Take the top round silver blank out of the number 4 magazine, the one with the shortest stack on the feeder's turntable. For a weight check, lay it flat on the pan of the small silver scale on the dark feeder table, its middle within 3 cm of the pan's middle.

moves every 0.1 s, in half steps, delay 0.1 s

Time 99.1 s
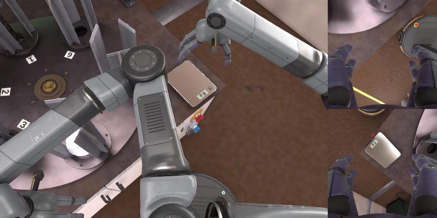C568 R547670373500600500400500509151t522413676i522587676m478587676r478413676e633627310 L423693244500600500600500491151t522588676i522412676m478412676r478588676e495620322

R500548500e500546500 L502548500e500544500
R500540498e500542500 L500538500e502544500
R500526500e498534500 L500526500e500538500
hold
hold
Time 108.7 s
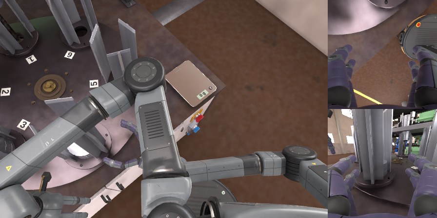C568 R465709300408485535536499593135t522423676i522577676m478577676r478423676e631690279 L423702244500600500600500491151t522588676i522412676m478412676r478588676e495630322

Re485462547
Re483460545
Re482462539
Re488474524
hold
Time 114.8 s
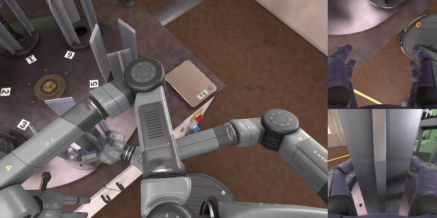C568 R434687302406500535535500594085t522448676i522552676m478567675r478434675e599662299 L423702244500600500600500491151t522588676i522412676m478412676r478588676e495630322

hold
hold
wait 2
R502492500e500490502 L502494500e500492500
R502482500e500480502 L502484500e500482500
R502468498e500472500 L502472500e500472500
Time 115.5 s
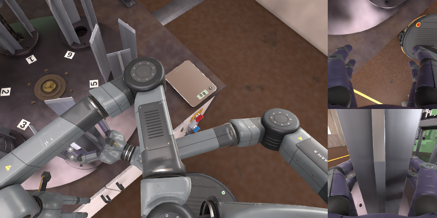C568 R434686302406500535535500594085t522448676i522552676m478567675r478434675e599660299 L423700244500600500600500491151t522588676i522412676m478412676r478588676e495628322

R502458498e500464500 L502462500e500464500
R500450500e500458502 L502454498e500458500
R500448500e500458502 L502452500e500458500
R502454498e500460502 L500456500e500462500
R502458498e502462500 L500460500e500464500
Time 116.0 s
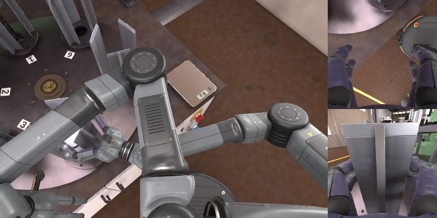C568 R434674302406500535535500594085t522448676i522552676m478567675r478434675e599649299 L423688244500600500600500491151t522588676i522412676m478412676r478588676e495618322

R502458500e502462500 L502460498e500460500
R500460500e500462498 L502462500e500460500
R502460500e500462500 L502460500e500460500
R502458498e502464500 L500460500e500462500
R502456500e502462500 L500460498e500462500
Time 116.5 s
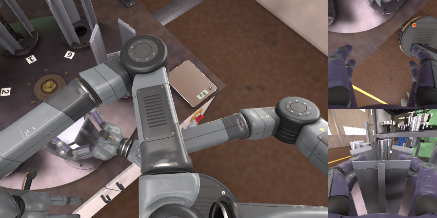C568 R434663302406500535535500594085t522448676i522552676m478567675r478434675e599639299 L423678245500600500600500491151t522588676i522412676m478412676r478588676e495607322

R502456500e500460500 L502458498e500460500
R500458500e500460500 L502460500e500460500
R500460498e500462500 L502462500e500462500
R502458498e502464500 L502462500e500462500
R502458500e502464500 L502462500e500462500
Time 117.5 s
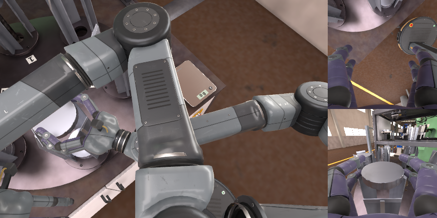C568 R434642302406500535535500594085t522448676i522552676m478567675r478434675e599617299 L423656244500600500600500491151t522588676i522412676m478412676r478588676e495585322

R502482500e499482496 L502482500e500478500
hold
hold
hold
hold
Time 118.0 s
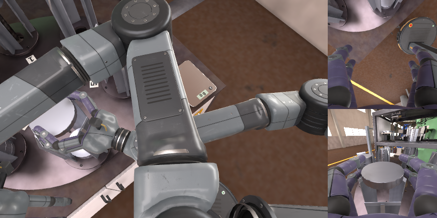C568 R434640302406500535535500594085t522448676i522552676m478567675r478434675e599615299 L423654245500600500600500491151t522588676i522412676m478412676r478588676e495583322

hold
hold
hold
hold
hold
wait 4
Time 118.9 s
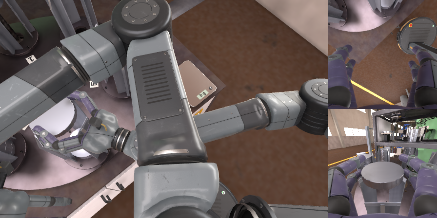C568 R434640302406500535535500594085t522448676i522552676m478567675r478434675e599614299 L423654245500600500600500491151t522588676i522412676m478412676r478588676e495582322

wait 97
R522490509497504505500
R546484519493508509500
R568482532492512511500
R583482539492516513500
R590490544496518515500e576532492
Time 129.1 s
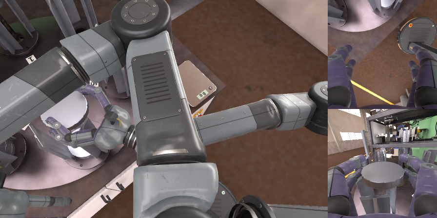C568 R448637309410496543543508590085t522448676i522552676m478567675r478434675e612619299 L423654245500600500600500491151t522588676i522412676m478412676r478588676e495582322

R590502544498518512500
R588514547502516510500
R586522547503516508500
R584534545505516505500e562520482
R582542544504516501500
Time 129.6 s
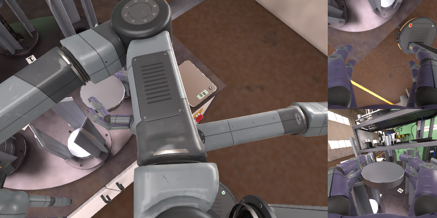C568 R472642322418490556555511583085t522448676i522552676m478567675r478434675e632626295 L423654245500600500600500491151t522588676i522412676m478412676r478588676e495583322

R578548542504516499500
R573552541504516497500
R571558539501518494500e538510482
R569560540499518492500e532508485
R567560540497520492500e528510483
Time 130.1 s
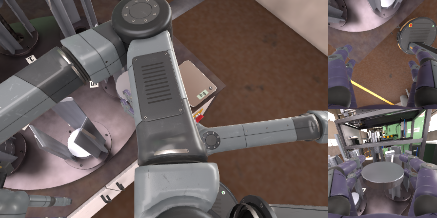C568 R493657334427493568568507573085t522448676i522552676m478567675r478434675e644629290 L423654245500600500600500491151t522588676i522412676m478412676r478588676e495583322

R567560542496522490500e524510484
R568558544496524490500e520508485
R568556546494524491500e516510485
R568554548494524491500e514510486
R569552550497524492500e512508488
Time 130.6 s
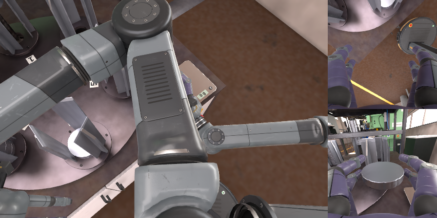C568 R512675347443503582582503557085t522448676i522552676m478567675r478434675e650632286 L423654245500600500600500491151t522588676i522412676m478412676r478588676e495583322

R569548550497524492500
R567550552497522494500
R565552554499520494500
R565554554499518494500e501506494
R563554553497514496500e500502498
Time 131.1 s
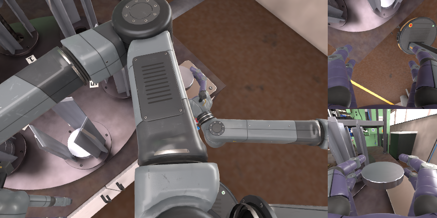C568 R531690362461508592592499540085t522448676i522552676m478567675r478434675e651634283 L423654245500600500600500491151t522588676i522412676m478412676r478588676e495583322

R561558551498512498500e495504497
R554564548498508498500
R548564545496504499500
R538554534496502501500
R526540522496500501500
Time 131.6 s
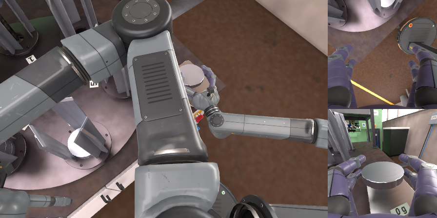C568 R545707376467511594594499534085t522448676i522552676m478567675r478434675e649636282 L423654245500600500600500491151t522588676i522412676m478412676r478588676e495582322

R511520508496500501500
hold
hold
hold
hold
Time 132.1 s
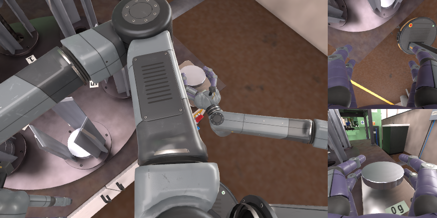C568 R547710377467513593594500534085t522448676i522552676m478567675r478434675e648637281 L423654245500600500600500491151t522588676i522412676m478412676r478588676e495582322

hold
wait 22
R497508507e487500506
R494524515e473506506
R494536515e464512500
R497544509e463516494
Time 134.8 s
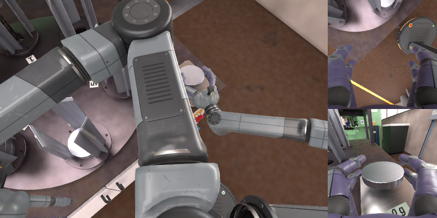C568 R545717380467512593594500534085t522448676i522552676m478567675r478434675e643638282 L423654245500600500600500491151t522588676i522412676m478412676r478588676e495583322

R498540502e467514493
R500530498e477512494
R500520498e483508497
R502516500
R500512498
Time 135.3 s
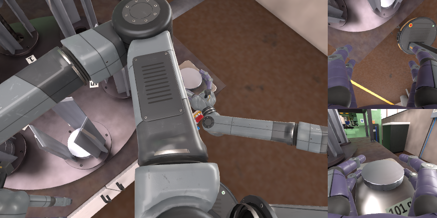C568 R545724380466512593594500534085t522448676i522552676m478567675r478434675e636641280 L423654244500600500600500491151t522588676i522412676m478412676r478588676e495583322

R500508500
hold
hold
hold
hold
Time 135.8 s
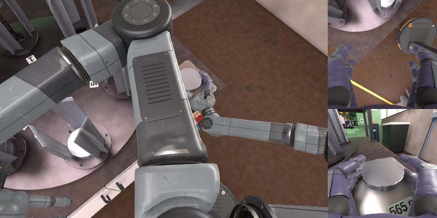C568 R545725380467512593594500534085t522448676i522552676m478567675r478434675e635642280 L423654244500600500600500491151t522588676i522412676m478412676r478588676e495583322

hold
Rt500495500i500508500m500449495r500550495
Rt500484500i500516500m500456498r500543498
Rt500476500i500523500m500464503r500535503
Rt500479500i500522500m500471506r500528506
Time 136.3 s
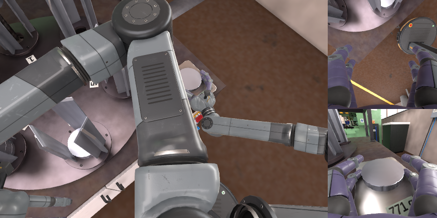C568 R545725380467512593594500534114t522433676i522567676m478567676r478433676e636642280 L423654244500600500600500491151t522588676i522412676m478412676r478588676e495583322

Rm500473506r500526506 L500500500
R500502502t500492500m500476505r500523505
Rt500495500m500479504r500520504
Rt500497500m500482503r500517503
Rt500501500m500484502r500514502
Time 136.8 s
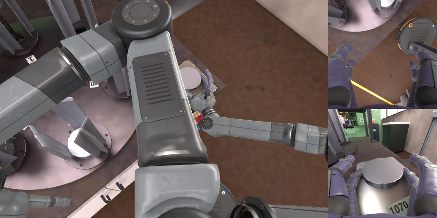C568 R545725380467512593594500534144t522417676i522581676m478568681r478433681e636641280 L423654244500600500600500491151t522588676i522412676m478412676r478588676e495583322

Rm500487501r500511501
Rt500501500m500490501r500509500
Rm500493500r500506500
Rm500495500r500503499
Rm500498499r500501499
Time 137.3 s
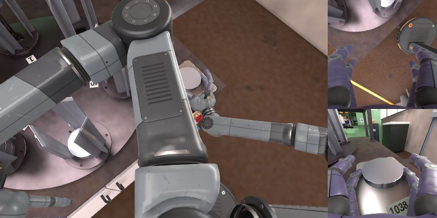C568 R545725380467512593594500534143t522419676i522581676m478568680r478432680e636641280 L423654244500600500600500491151t522588676i522412676m478412676r478588676e495583322

Rm500500499r500499499
R501500496m500503498r500496498
R504498489m500505498r500495498
R507494481m500508498r500491498
R509490470m500510498r500491498
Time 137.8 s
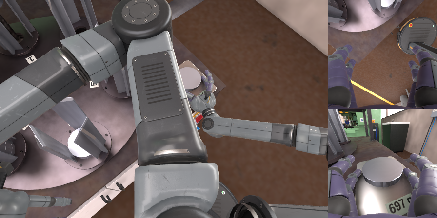C568 R546724378467513593594500534143t522419676i522581676m478573678r478426677e638642279 L423654244500600500600500491151t522588676i522412676m478412676r478588676e495583322

R515484457
R521478444m500505499r500496499e553492490
R524470435e559488489
R526462431e564488484
R525456429e564486482
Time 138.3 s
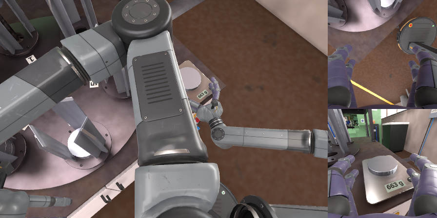C568 R552717362467513593594500534143t522419676i522581676m478581676r478419676e653639276 L423654244500600500600500491151t522588676i522412676m478412676r478588676e495583322

R524452433e558484481
R518456449e546486485
R512468464e531490489
R507480481
hold
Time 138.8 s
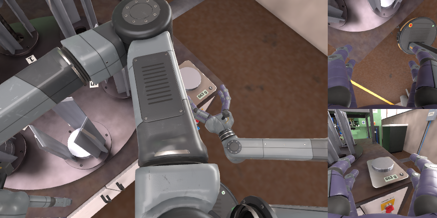C568 R556708349466513593594500534143t522419676i522581676m478581676r478419676e665635272 L423654244500600500600500491151t522588676i522412676m478412676r478588676e495583322

hold
hold
R500500498
hold
hold
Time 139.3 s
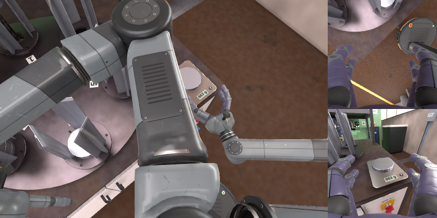C568 R556707349467512593594500534143t522419676i522581676m478581676r478419676e665636272 L423654244500600500600500491151t522588676i522412676m478412676r478588676e495583322

hold
hold
hold
hold
hold
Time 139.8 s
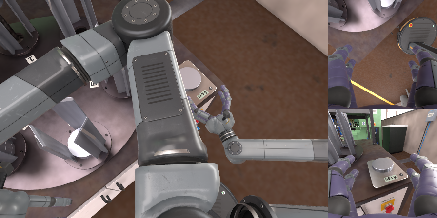C568 R556707349467512593594500534143t522419676i522581676m478581676r478419676e665636272 L423654244500600500600500491151t522588676i522412676m478412676r478588676e495583322

done
